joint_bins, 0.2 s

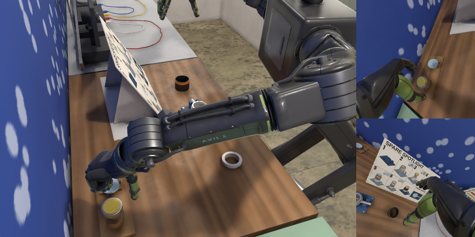R joints 110 50 -69 127 -93 100 -109, 386 -156 311, 0 0 -100, 100 8 0, 96, tips 15 -12 123, 21 106 124, 4 106 125, -13 107 122, -28 104 102. L joints -56 124 35 73 140 -41 -40, 570 411 128, -1 0 -100, -87 50 0, 72, tips 15 -3 124, 24 -90 125, 7 -90 126, -10 -41 66, -22 -39 60. Torso joints 359. Base. Camera 464 843 658, -6 -78 -62, -100 8 0

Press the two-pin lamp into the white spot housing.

128 128 128 128 128 128 128 255 128 128 128 128 128 128 128 128 128 128 128 128 128 128 128 109 133 139 112 137 127 115 191 128 128 128 128 128 128 128 128 128 128 128 128 128 128 128 128 128 128 128
